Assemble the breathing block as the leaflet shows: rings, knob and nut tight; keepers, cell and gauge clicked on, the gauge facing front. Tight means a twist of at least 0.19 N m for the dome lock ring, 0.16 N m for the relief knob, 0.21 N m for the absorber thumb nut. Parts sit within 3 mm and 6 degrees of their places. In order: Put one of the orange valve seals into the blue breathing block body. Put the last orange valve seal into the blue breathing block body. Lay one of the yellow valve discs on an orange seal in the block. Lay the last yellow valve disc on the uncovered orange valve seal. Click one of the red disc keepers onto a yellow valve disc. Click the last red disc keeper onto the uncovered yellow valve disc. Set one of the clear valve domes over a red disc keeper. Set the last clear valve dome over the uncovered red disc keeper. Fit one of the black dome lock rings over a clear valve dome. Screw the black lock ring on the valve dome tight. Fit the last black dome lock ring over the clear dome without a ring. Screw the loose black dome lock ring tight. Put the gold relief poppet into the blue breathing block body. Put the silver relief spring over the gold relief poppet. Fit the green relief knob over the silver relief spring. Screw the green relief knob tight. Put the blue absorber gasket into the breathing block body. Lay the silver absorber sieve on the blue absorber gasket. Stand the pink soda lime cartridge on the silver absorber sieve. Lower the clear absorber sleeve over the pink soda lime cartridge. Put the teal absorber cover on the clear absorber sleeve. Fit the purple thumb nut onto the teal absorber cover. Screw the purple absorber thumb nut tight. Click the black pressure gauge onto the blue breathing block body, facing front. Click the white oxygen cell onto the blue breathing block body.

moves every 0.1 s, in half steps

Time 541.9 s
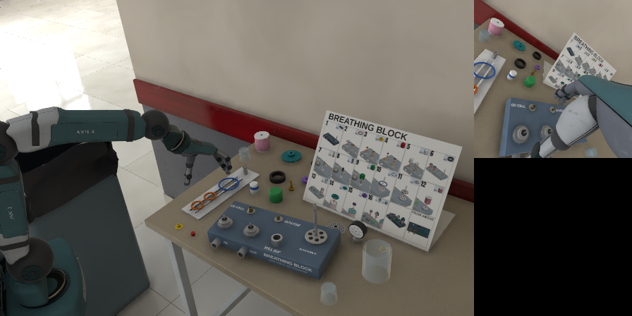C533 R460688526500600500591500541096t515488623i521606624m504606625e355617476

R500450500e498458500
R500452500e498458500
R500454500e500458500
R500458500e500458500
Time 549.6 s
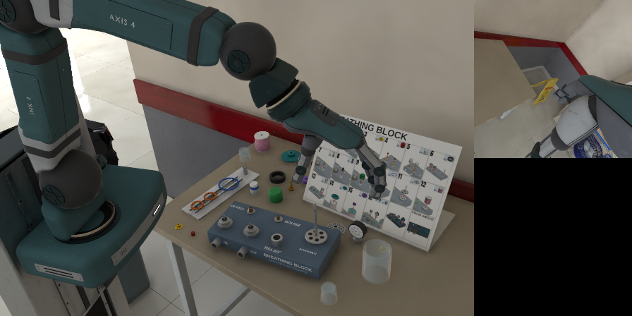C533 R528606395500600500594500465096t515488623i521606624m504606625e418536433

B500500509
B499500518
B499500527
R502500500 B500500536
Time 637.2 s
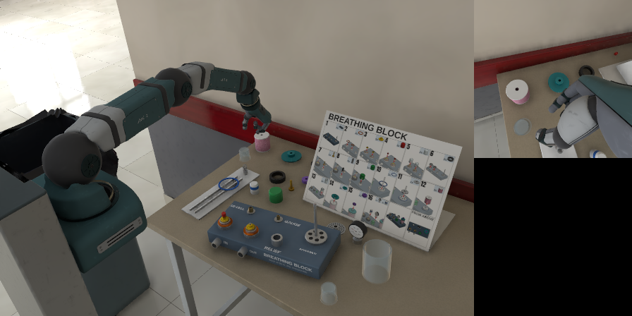C533 R492708620455582534588547503020t515522625i515571626m506543574e448619527

R502498500500500500500
hold
R500500500
R500498498
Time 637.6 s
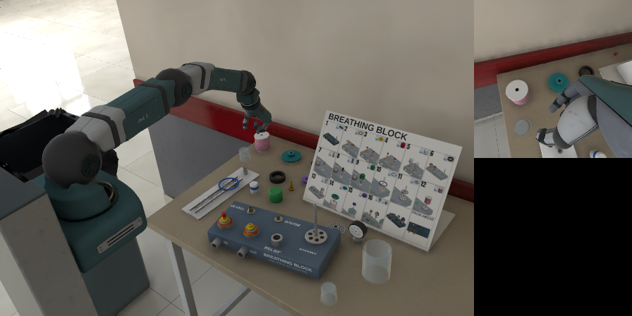C533 R493708620455582534588547503020t515522625i515571626m506543574e448620527

R504486486498492498500
R510472473495486495500t500501500
R511460457493480495500
R510456449491478495500t500502500i500498500
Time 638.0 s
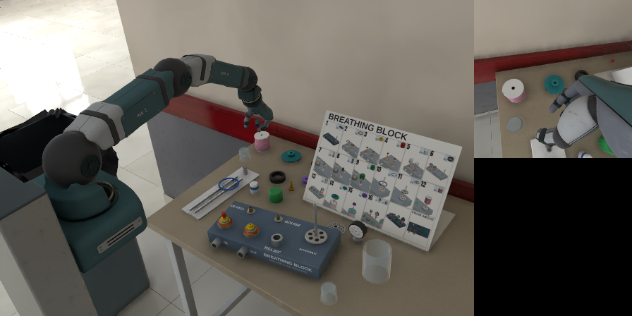C533 R494704616454584529589545508020t515522625i515571626m506543574e449610525

R509454445493478495500t500501500i500499500
R507456442493478495500t500501500i500498500
R501458441493476495500i500499500
R499460441491478495500t500501500i500498500
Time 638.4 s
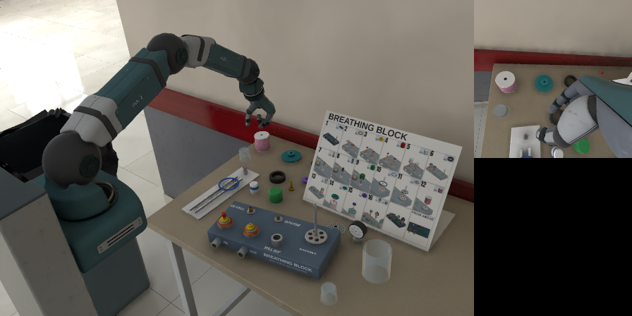C533 R496693602455588516588541522018t516524625i515570626m506543574e450593520

R497460439492478497500i500499500
R493462438492480497500t500502500i500498500
R492464436492480497500t500501500i500499500
R490468436492480497500t500501500i500498500
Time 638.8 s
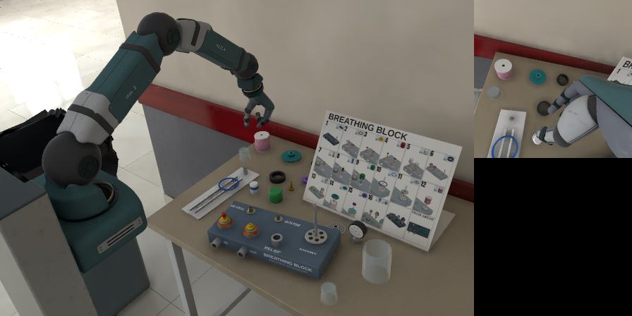C533 R495685588457590505586539533016t516525625i516569626m506543574e449579513

R488470435492480497500i499500500
R486470435492482497500t499501500i499499500
R484470435492482497500
R482472434492482497500
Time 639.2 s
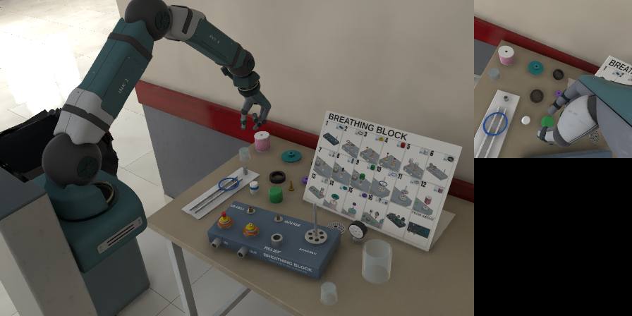C533 R493680576459591496582538542015t515525625i515568626m506543574e447568505

R478476436492482499500t500501500
R476478436492482499500t500501500i500499500
R476478436494482497500
R474480435494484497500t500502499i500497499
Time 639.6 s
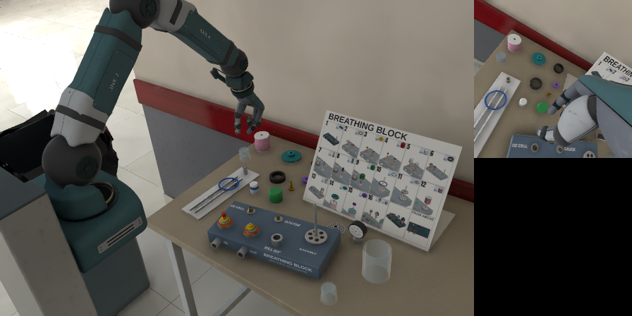C533 R488674559464592486576538552014t515527625i515567626m506543574e442558497

R472482433494484499500t500501500i500498500
R472482433494484499500t500501500i500497500
R472484435494484499500t501504499i501495499m500500498
R469488437494484499500t500501500i500499500m500501500
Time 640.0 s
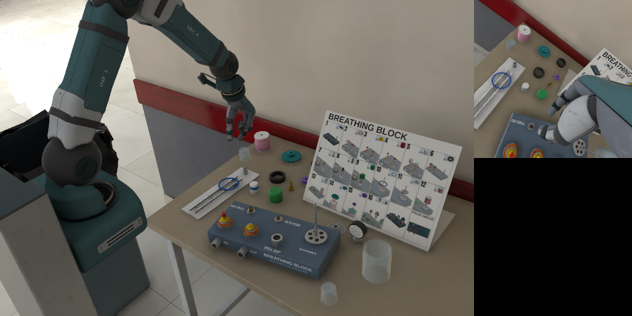C533 R482670545467592478570539559010t515528624i515564626m506543574e437550489

R470490443494484499500
R473492449494486499500i500501500m500500501
R478494458496490499500
R484496471498494500500t500501500
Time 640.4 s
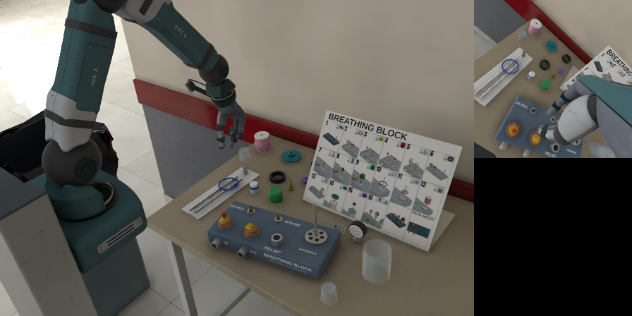C533 R477669534471592473565540564010t515529624i516564625m506544574e433546482

R490498484498496502500t500501500
Ri499501500
hold
R502500500500500500500
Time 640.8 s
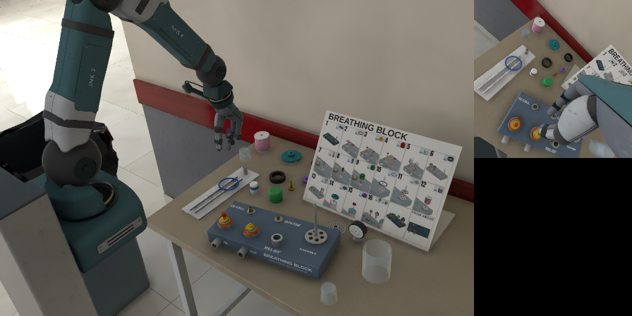C533 R475669531471591471563541566009t515529624i515564625m506543574e432545481

R500498500
R500490500e500492500
R500476500e500478500
R500462500e500464500
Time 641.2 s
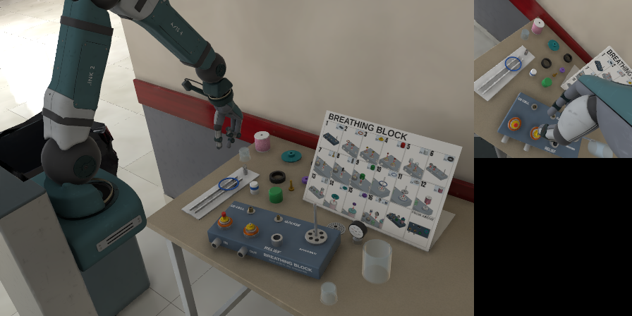C533 R475666531471591471563541566009t515529624i515564625m506543574e431543481

R500452500e496456497
R500448500e497454495
R500452500e498456498
R500458500e500458500
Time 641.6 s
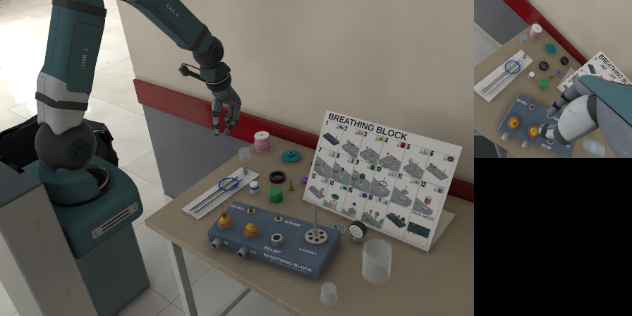C533 R475655531471591471563541566009t515529624i515564625m506543574e431533480

R500460500e500460500
R500460500e500460500
R500460500e500460500
R500464500e504462503
